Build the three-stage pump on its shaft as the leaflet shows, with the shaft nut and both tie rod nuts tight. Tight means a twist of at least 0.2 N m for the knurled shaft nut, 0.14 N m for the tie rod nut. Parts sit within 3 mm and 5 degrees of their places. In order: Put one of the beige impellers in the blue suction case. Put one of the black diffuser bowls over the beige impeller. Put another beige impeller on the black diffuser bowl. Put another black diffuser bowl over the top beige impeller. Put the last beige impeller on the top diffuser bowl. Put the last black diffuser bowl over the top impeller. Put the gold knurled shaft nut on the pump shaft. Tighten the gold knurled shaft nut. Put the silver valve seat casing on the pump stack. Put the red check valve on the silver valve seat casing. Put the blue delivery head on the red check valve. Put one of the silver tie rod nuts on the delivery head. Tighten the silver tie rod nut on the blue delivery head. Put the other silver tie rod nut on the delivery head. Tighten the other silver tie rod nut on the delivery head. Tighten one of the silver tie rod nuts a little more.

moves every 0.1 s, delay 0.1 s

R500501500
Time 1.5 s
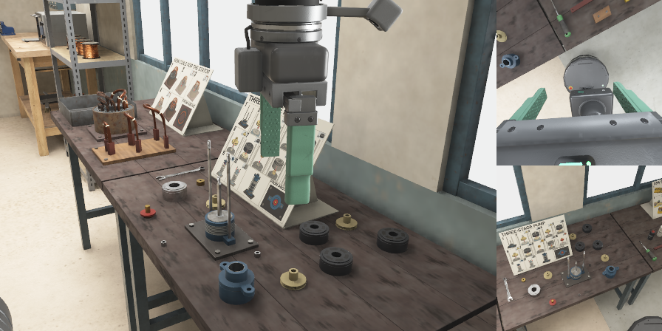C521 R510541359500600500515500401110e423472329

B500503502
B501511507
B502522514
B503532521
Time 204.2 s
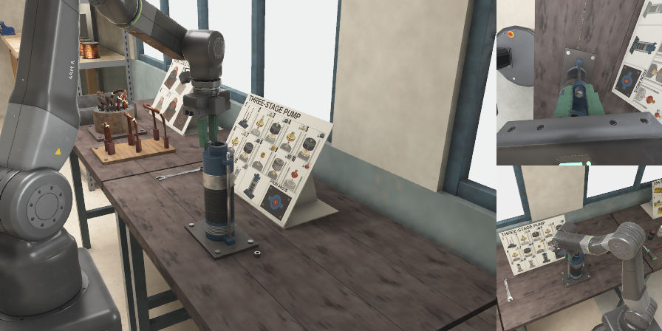C521 R477590520500600500552500585021e429480458

R500500499500447500500
R500500499500452500500
R500501498500471500500
R500501498501490501500
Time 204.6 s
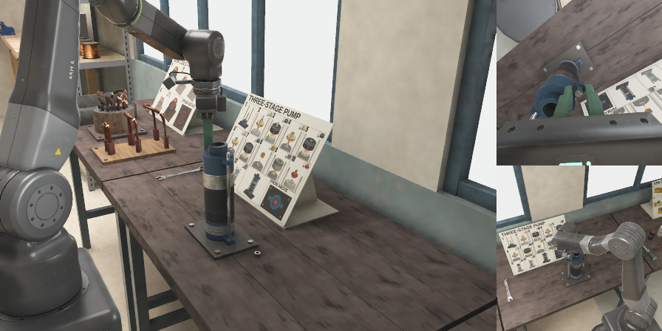C521 R477590520500600499482501598021e429480458

hold
R501500499500500500479
R500500499
hold
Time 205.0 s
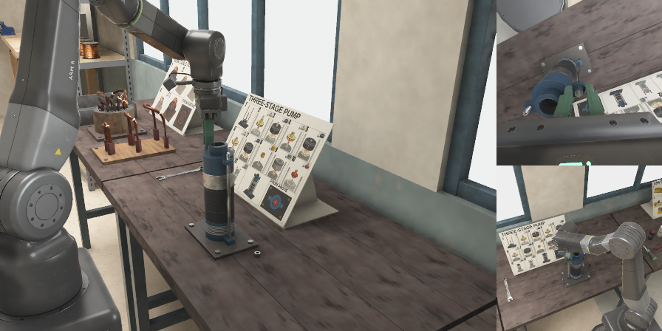C521 R478590520500600500478500597017e430480458

hold
hold
hold
R500501499500522500500
R500501499500545500500
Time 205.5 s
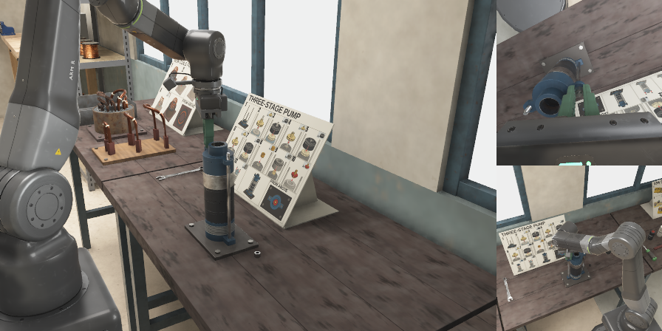C521 R478590520500600500491500600012e430480458

R499501499500552500500
R499501499500552500500
R500501499500553500500
R500501499500553500500
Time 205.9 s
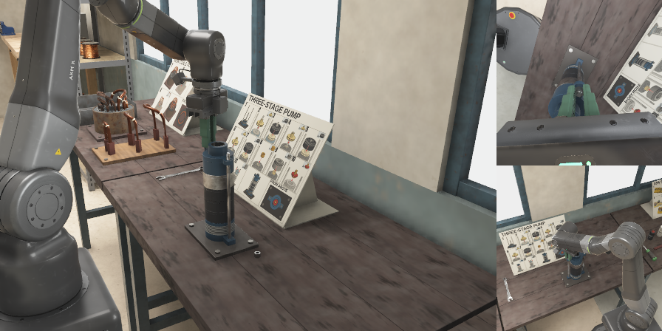C521 R478590520500600500565500576012e430480458

R500501499500553500500
R499501499500553500500
R499501499500552500500
R499501499500552500500
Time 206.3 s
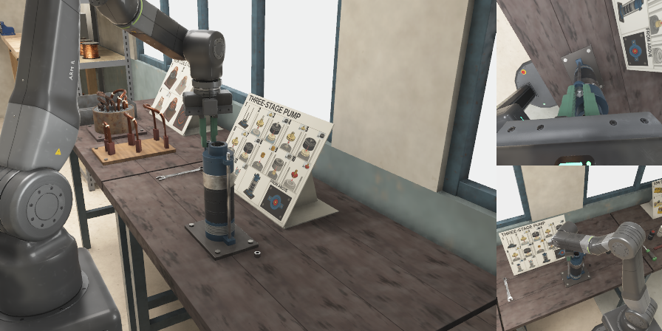C521 R478590520500600500600500505012e429480458

R500501499500552500500
R500501499500552500500
R500501499500552500500
R500501499500552500500
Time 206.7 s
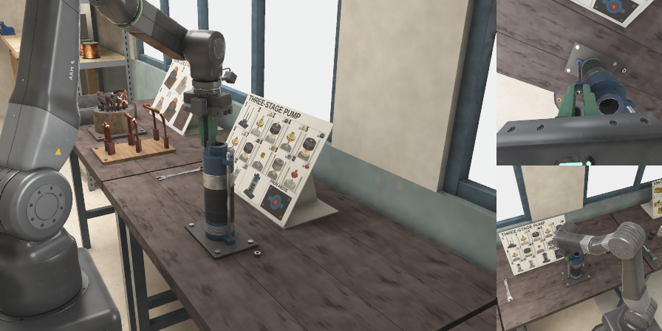C521 R477590520500600500573500431012e430480458

R500501499500552500500
R500501499500553500500
R500501499500553500500
R500501499500552500500
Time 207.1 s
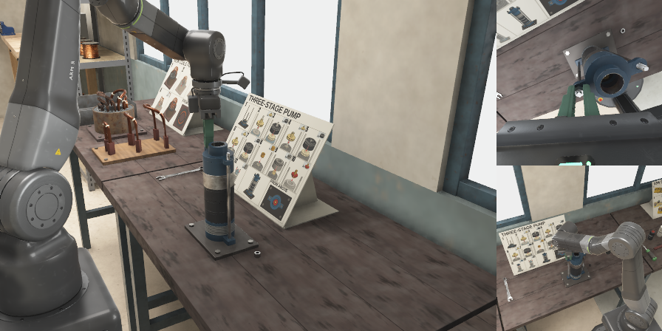C521 R477590520500600500500500400012e430480458

R500501499500552500500
R500501499500552499500
R500501499500552499500
R500501499500552500500
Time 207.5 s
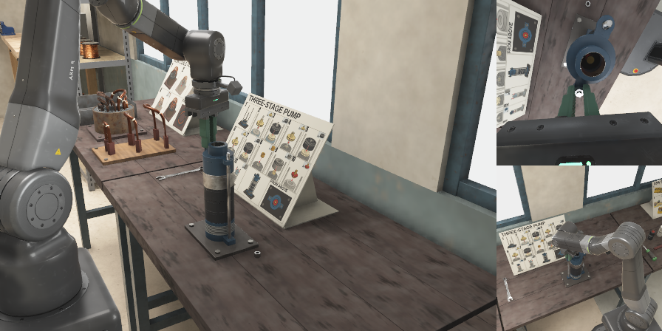C521 R477590520500600500428500430012e430480458

R500501499500552500500
R500501499500552500500
R500501499501552500500
R500501499501549500500
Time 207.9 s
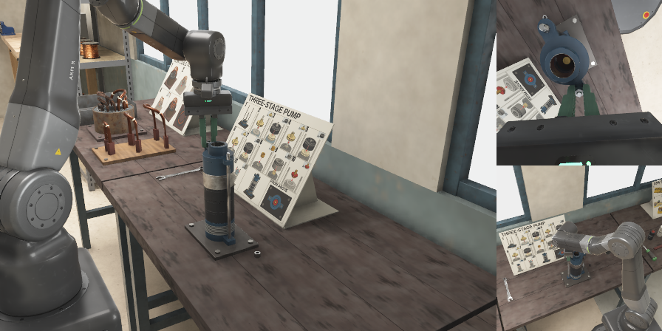C521 R477590520500600500400500503012e430480458

R500501499500530500500
R499501499500510500500
hold
hold
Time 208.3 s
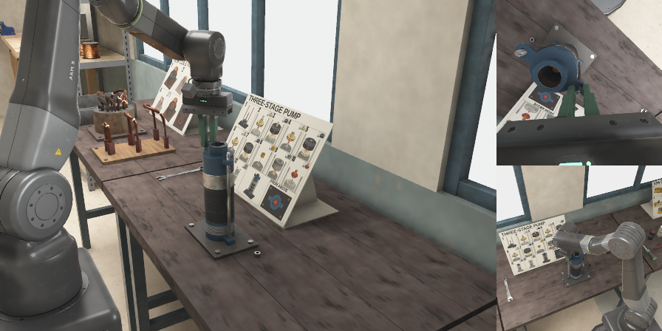C521 R478590520500600500405500530012e430480458

R500501499500500500514
R500501499500500500509
hold
hold
R500500498
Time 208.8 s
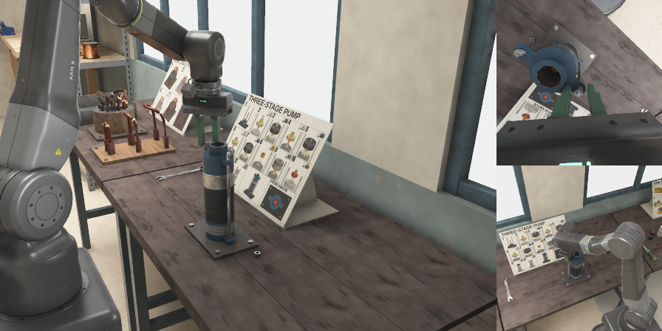C521 R477591520500600500405500530022e430480458

hold
hold
hold
R500501499500477500500
R500501499500455500500
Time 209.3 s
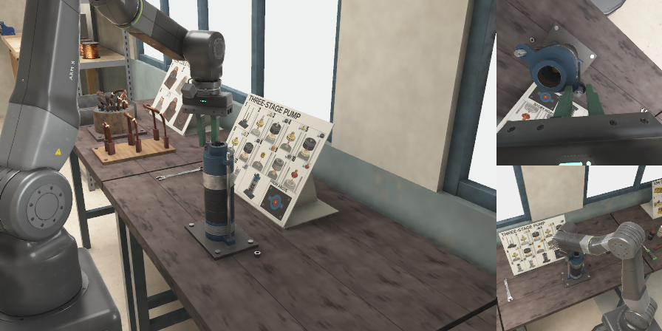C521 R477590520500600500403500525021e430480458

R500500499500448500500
R500500498500448500500
R500500498501448500500
R500500499500448501500
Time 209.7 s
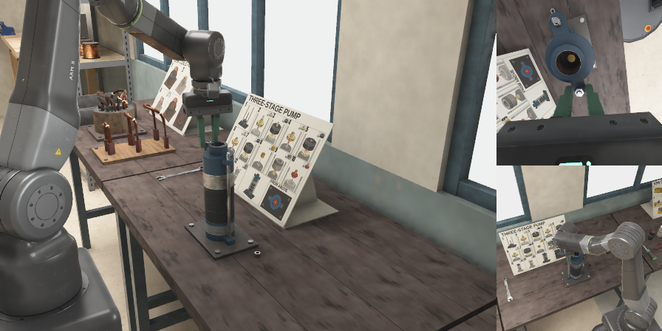C521 R477590520500600500414500449021e429480458

R500500499500448500500
R500501499500448500500
R500501498500448500500
R500501498500447500500
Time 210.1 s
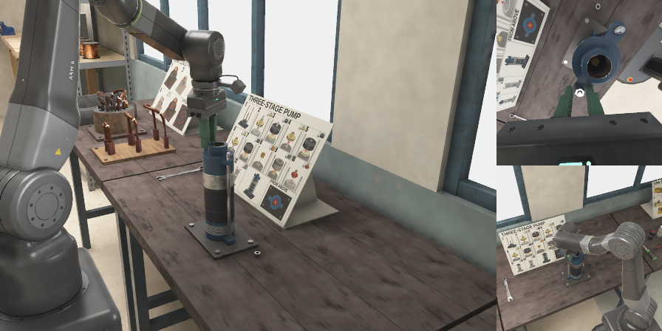C521 R477590520500600500477500403021e429480458

R500500498500447500500
R500500499500448500500
R500500499500448500500
R500501499500448500500
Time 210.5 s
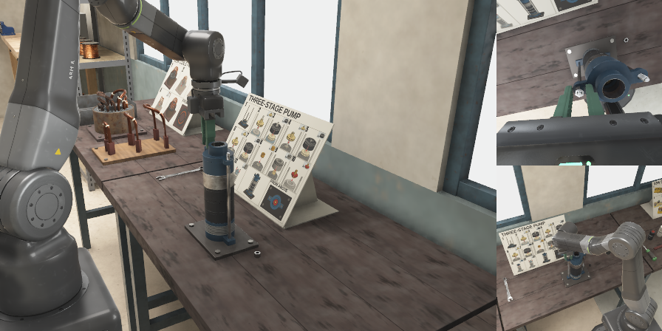C521 R477590520500600500555500416021e429480458

R500501498500448500500
R500500498500448500500
R500500499500448500500
R500500499500448500500
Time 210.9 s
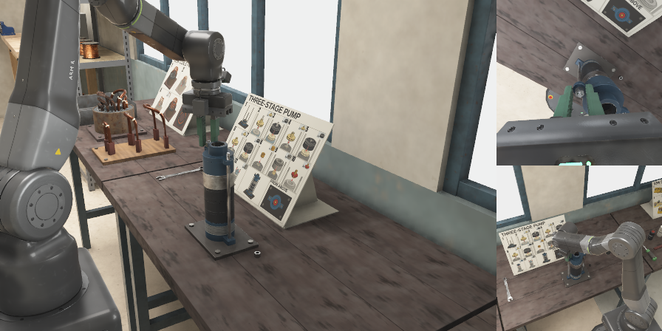C521 R477590520500600500598500481021e429480458

R500500498500448500500
R500500498500448500500
R500501498500448500500
R500501499500447500500
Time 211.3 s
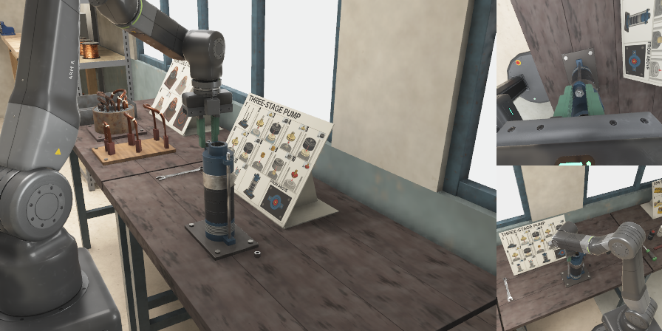C521 R477590520500600500582500558021e429480458

R500501499500447500500
R500501499500448500500
R500500498500448500500
R500500498501452500500
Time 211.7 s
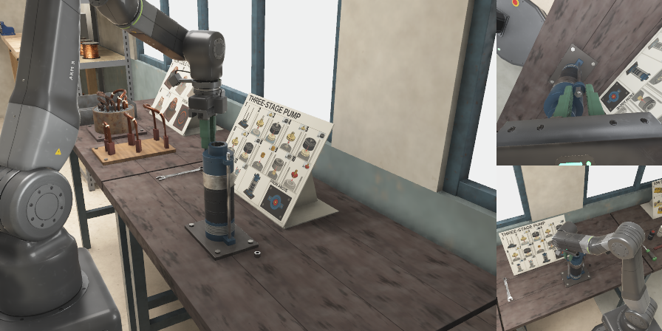C521 R477590520500600499514501599021e430480458

R500500498501470500500
hold
hold
R500501499500500500479
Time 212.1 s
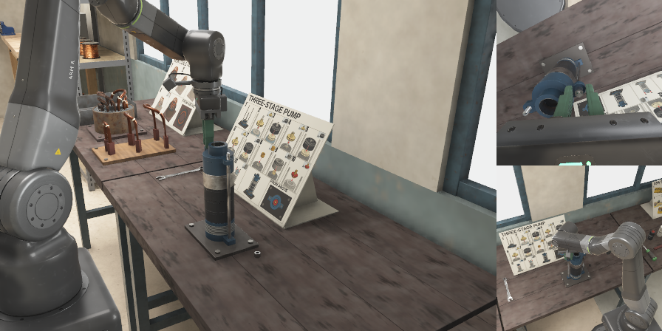C521 R477590520500600500478500598021e429480458

hold
hold
hold
hold
hold
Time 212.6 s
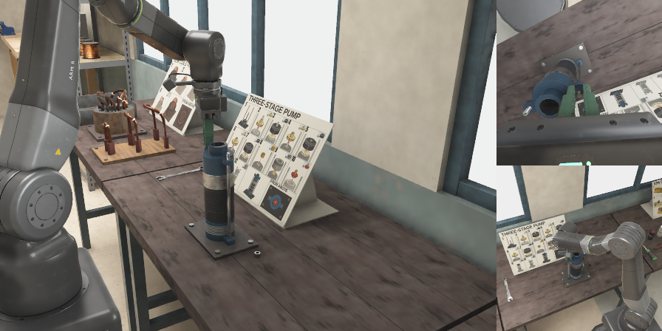C521 R477590520500600500478500598012e430480458

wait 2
R500500499500522500500
R500500499500545500500
R500500499500552500500
R500500499500552500500
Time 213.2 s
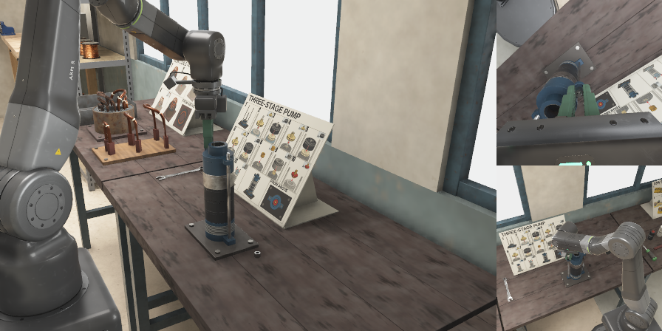C521 R477590520500600500521500598012e430480458

R500500499500552500500
R500500499500552500500
R500500499500552500500
R500500499500553500500
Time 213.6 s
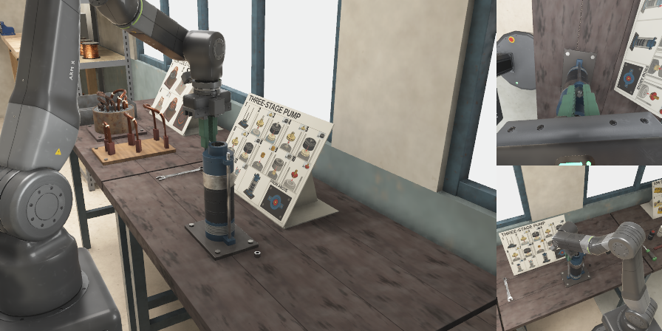C521 R477590520500600500585500553012e430480458

R500500499500553500500
R500500499500552500500
R499500499500552500500
R499500499500552500500
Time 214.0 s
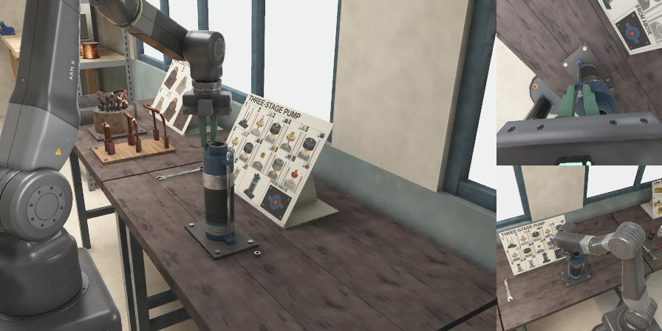C521 R478591520500600500597500475012e430480458

R499500499500552500500
R499500499500552500500
R499500499500552500500
R499500499500552500500
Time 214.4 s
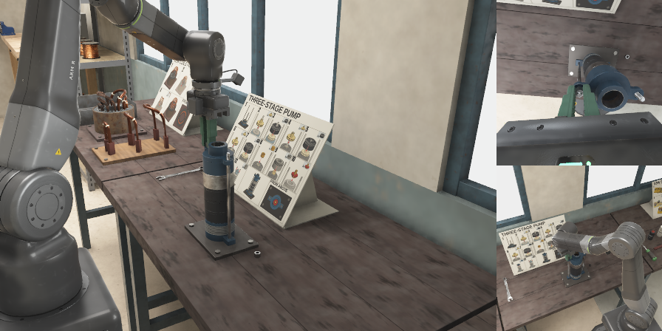C521 R478591520500600500549500413012e430480458

R499500499500552500500
R499500499500552500500
R499500499501553500500
R499500499501553500500
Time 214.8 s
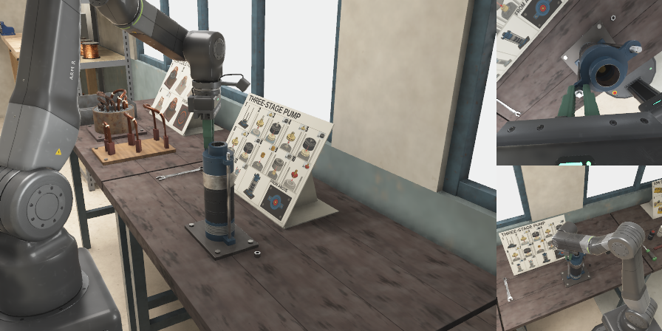C521 R478591520500600500471500404012e430480458

R499500499500552500500
R499500499500552500500
R499500499500552500500
R499500499501552500500
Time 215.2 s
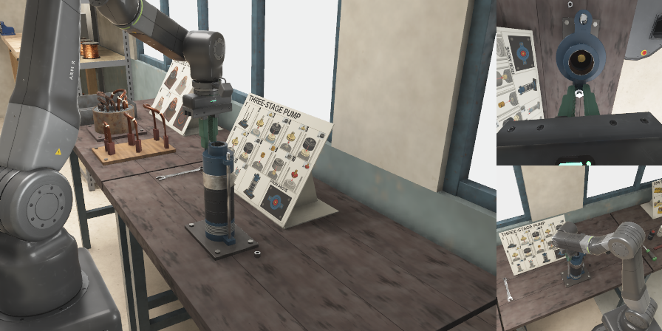C521 R478591520500600499411500455012e430480458

R499500499501552500500
R499500499500549500500
R499500499500530500500
R499500499500510500500
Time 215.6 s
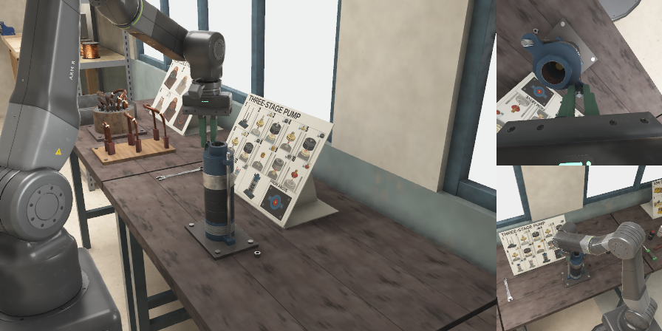C521 R477591520500600500404500526012e430480458

hold
hold
R500500499501499500514
R500500499501499500509
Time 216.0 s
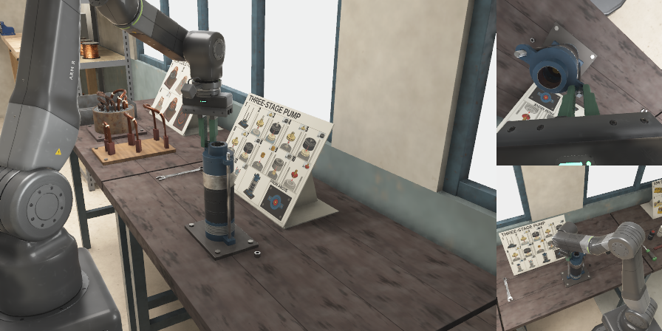C521 R477591520500600500405500530012e430480458

hold
R499500499500500500500
hold
hold
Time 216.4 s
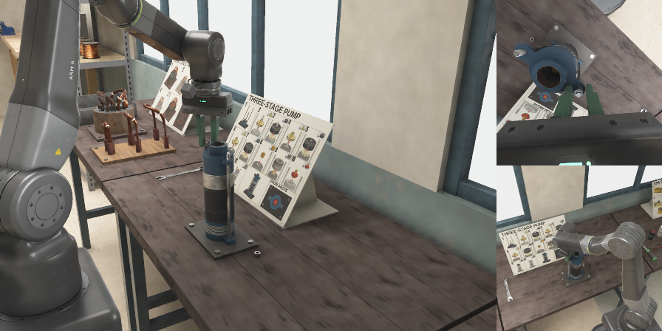C521 R477591520500600500405500530021e429480458

hold
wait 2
R501501499500478500500
R501501499500456500500
R500500499500450500500
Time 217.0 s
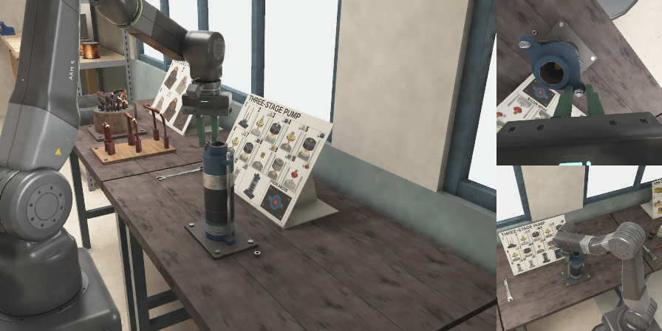C521 R477591520500600500400500497021e430480458

R500500498500449500500
R500501498500449500500
R500501499500449500500
R500500499500449500500
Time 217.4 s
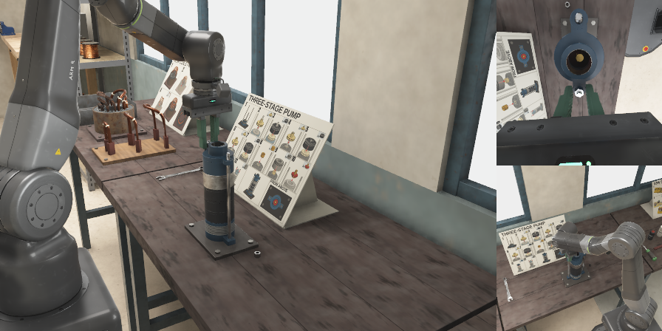C521 R477591520500600500431500427021e430480458

R500500498500449501500
R500500498500449501500
R500500499500449500500
R500500499500449500500
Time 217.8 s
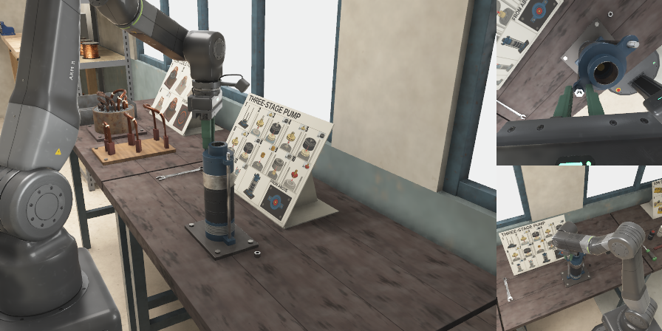C521 R477590520500600500503500400021e430480458

R500501498500449500500
R500501498500450500500
R500500499500450500500
R500500499500449500500
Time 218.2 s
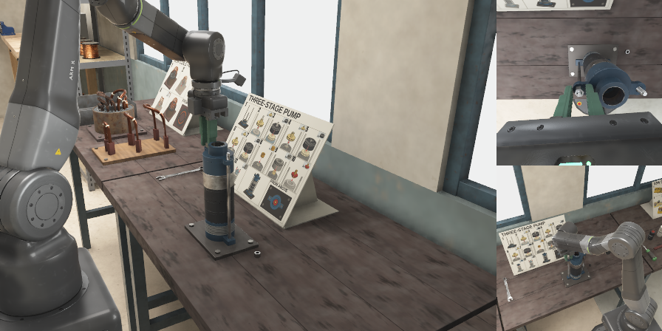C521 R477590520500600500572500431021e429480458

R500500499500452500500
R500500498500471500500
R500500498500490500500
hold
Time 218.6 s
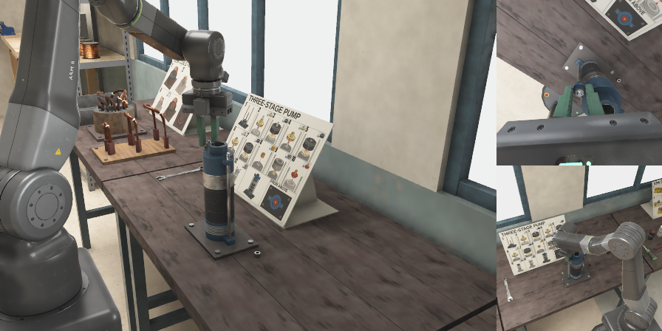C521 R477590520500600500596500471021e429480458

R500501499500501500479
hold
hold
hold
